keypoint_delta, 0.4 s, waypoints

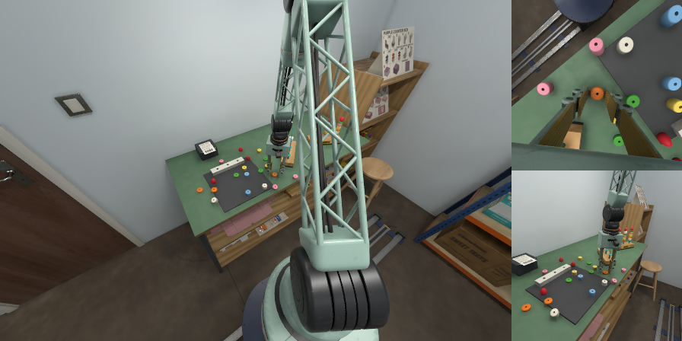R 118 761 714, 0 100 0, -98 0 22, 45. Camera 785, 0 72 69, 100 0 0

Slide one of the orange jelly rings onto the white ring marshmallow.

R500500499480500506520500498
